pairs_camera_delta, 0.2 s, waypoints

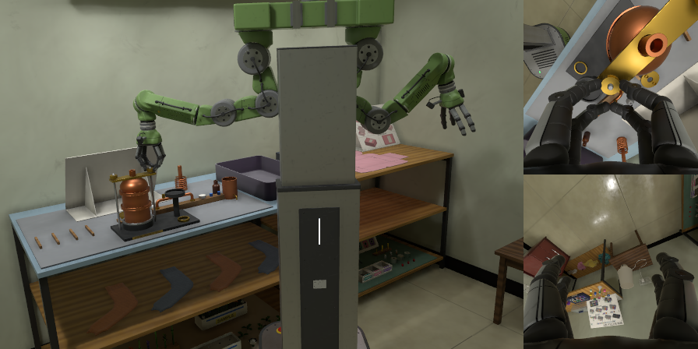R 750 -181 1773, 37 89 28, -9 -26 96, 126, tips 18 -74 147, 18 74 147, -18 74 147, -18 -74 147. L -431 -30 1824, 4 97 26, -97 -2 22, 21, tips 19 18 146, 18 -19 146, -18 -8 143, -18 6 143. Base. Camera 1454, -4 -96 -26

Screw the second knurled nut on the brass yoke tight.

R: position x=+0 y=+0 z=-1 rotation rx=+0.1 ry=+0.0 rz=+0.0 thumb thumb_x=+0 thumb_y=+0 thumb_z=+0 index index_x=+0 index_y=+0 index_z=+0 middle middle_x=+0 middle_y=+0 middle_z=+0 ring ring_x=+0 ring_y=+0 ring_z=+0 | L: position x=+8 y=+2 z=-5 rotation rx=+1.1 ry=+28.0 rz=+7.6 grip=-15 thumb thumb_x=+0 thumb_y=-9 thumb_z=-3 index index_x=+1 index_y=+16 index_z=-5 middle middle_x=+0 middle_y=+4 middle_z=-1 ring ring_x=+0 ring_y=-3 ring_z=-1 | base forward=+0 left=+0 turn_left=+0.0
